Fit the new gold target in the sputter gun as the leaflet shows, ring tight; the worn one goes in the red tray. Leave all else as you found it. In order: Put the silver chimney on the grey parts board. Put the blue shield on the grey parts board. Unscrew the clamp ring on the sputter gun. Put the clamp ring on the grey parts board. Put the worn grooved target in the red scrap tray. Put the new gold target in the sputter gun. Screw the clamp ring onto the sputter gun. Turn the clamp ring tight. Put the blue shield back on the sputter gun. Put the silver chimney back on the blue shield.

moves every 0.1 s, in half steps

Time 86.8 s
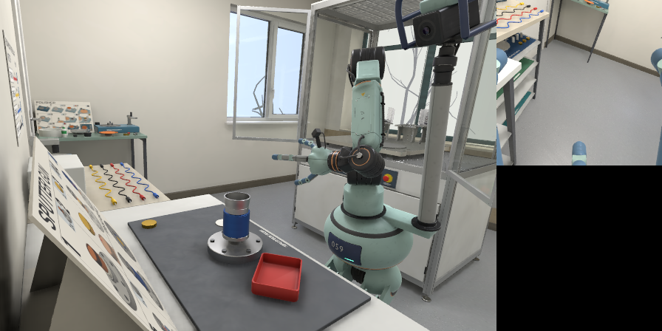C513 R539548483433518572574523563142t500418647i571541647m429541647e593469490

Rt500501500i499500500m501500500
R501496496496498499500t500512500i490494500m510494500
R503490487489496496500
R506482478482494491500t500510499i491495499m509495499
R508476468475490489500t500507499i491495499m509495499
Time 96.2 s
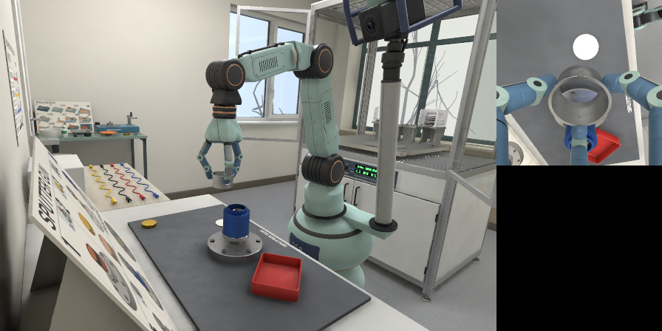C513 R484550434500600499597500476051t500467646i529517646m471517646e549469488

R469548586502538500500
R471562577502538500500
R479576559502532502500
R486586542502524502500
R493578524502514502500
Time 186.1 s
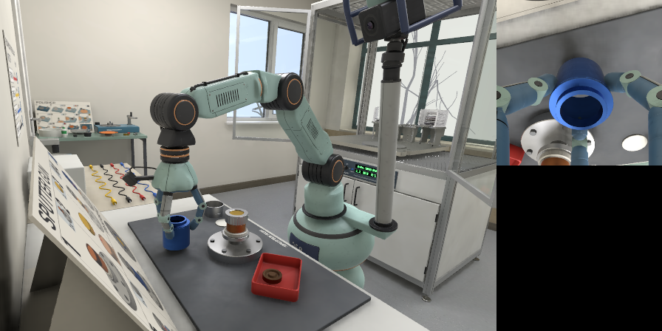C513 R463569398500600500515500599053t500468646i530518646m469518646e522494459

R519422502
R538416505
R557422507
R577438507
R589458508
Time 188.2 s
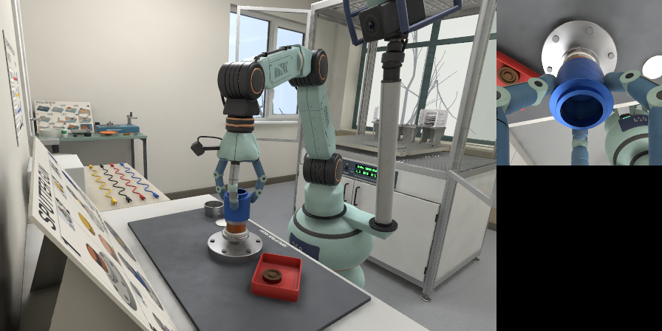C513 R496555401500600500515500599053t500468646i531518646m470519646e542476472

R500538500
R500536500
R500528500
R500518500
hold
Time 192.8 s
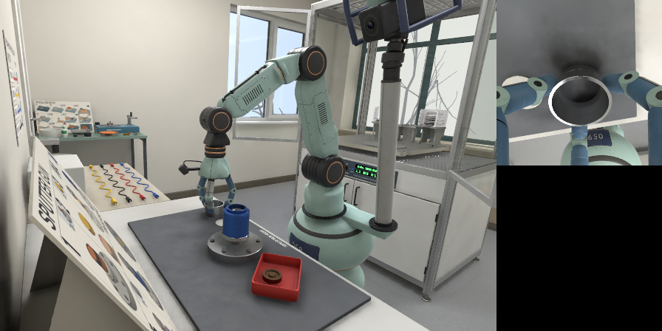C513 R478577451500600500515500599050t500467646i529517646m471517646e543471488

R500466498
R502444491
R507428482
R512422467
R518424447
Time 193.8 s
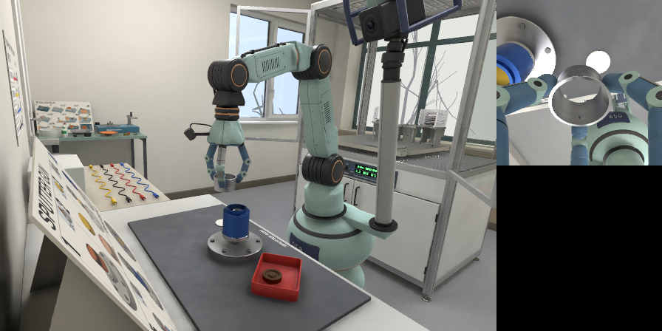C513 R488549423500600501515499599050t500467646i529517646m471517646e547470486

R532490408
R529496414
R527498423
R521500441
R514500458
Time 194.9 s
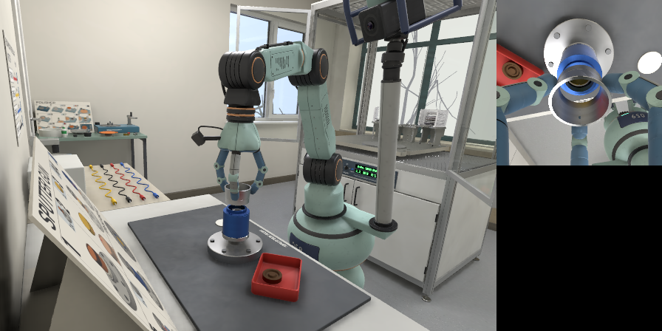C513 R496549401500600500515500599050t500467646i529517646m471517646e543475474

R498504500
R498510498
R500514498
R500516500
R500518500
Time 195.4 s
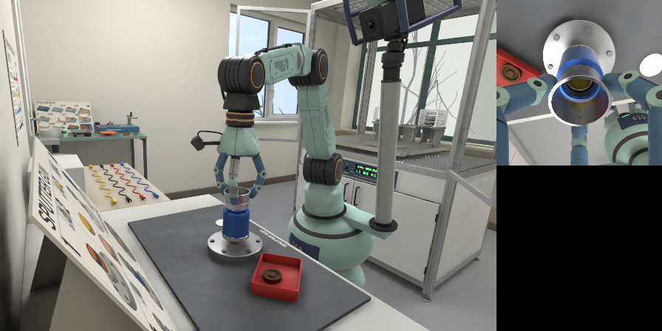C513 R496552401500600500515500599050t500467646i529516646m472517646e542476473

R500516500
R500510500
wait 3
Rt500508498i490494497m509494497
R500498500t500499500i499500500m501500500
Rt500498500i502501500m498501500
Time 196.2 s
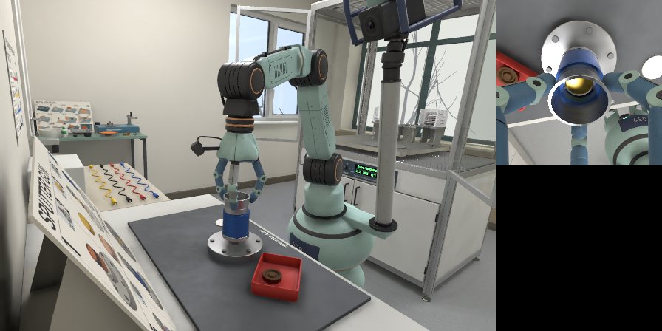C513 R496554401500600500515500599053t500465646i530517646m470517646e542476473

R500494500t500496500i503502500m497502500
R500476500t500490500i509505500m491505500
R502454502498500502500t500477500i520512500m479512500
R508434511493500506500t500475500i521513500m478513500
R514422520486500511500t500483500m484509500
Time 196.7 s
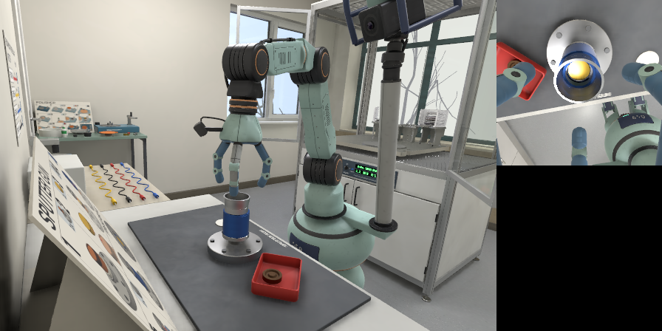C513 R497542402497600496515504599100t500441647i550529647m450529647e544474476

R522430530477500517500
R526446536471500520500t500498500
R528454537470500522500i501500500
R528458537470500522500
R528460537470500522500
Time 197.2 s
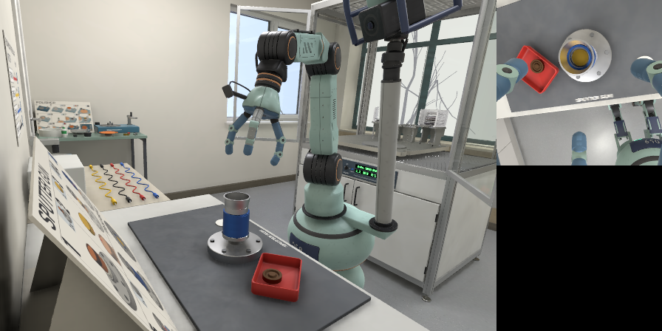C513 R503528411478593470511533594109t500437647i554531646m446531647e560465501

R528462537469500521500
R528464535471500520500
R525466532473500520500
R519472525480500514500
R512480518486500509500
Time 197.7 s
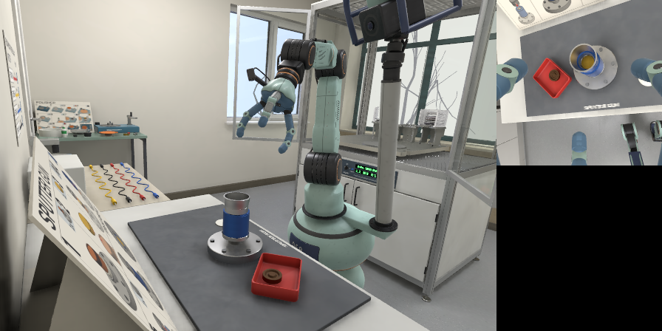C513 R509519419464578449504555583109t500437647i554531646m446531647e574466525

R506492507493500506500
R502498502
R500500500
hold
hold
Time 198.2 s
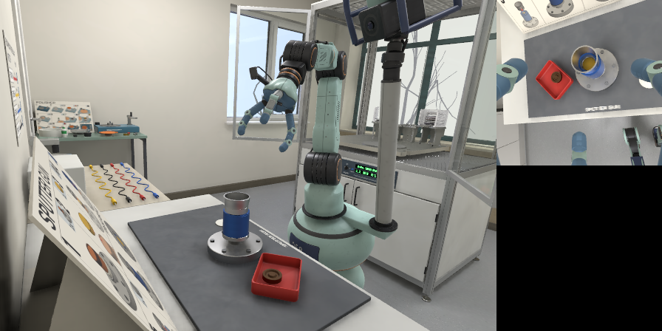C513 R509518419462577448503557582109t500437647i554531646m446531647e575467528

hold
hold
hold
hold
hold
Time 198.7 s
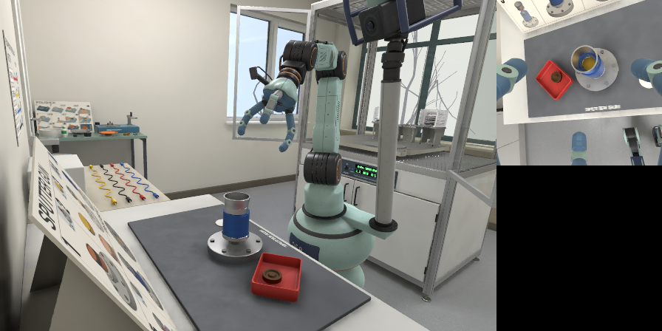C513 R509518419462577448503557582109t500437647i554531646m446531647e575467528

done
